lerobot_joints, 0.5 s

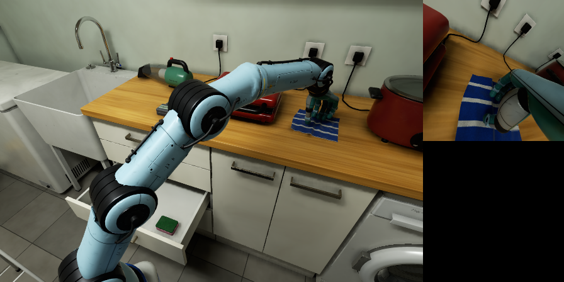R joints 76 33 12 53 5 44 -8, 489 -861 513, 0 -2 -100, 33 -94 2, 43, tips 18 25 148, 25 86 149, 5 87 149, -15 87 145, -33 89 130. Camera -63 -197 1000, 73 -29 -62, -38 -92 -2
{"j1.pos": 76.4, "j2.pos": 32.9, "j3.pos": 12.2, "j4.pos": 53.3, "j5.pos": 4.8, "j6.pos": 44.0, "j7.pos": -7.9, "grip.pos": 38, "thumb_x.pos": 17.6, "thumb_y.pos": 25.4, "thumb_z.pos": 147.8, "index_x.pos": 25.2, "index_y.pos": 85.9, "index_z.pos": 148.7, "middle_x.pos": 4.7, "middle_y.pos": 86.8, "middle_z.pos": 148.8, "ring_x.pos": -14.9, "ring_y.pos": 87.2, "ring_z.pos": 145.1, "little_x.pos": -32.8, "little_y.pos": 89.4, "little_z.pos": 129.9}

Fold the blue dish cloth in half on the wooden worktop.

{"j1.pos": 77.7, "j2.pos": 34.5, "j3.pos": 11.5, "j4.pos": 51.2, "j5.pos": 12.9, "j6.pos": 46.8, "j7.pos": -21.6, "grip.pos": 38, "thumb_x.pos": 17.7, "thumb_y.pos": 25.0, "thumb_z.pos": 147.8, "index_x.pos": 25.1, "index_y.pos": 86.2, "index_z.pos": 148.7, "middle_x.pos": 4.7, "middle_y.pos": 86.7, "middle_z.pos": 148.7, "ring_x.pos": -14.8, "ring_y.pos": 87.3, "ring_z.pos": 145.1, "little_x.pos": -32.7, "little_y.pos": 89.3, "little_z.pos": 129.9}
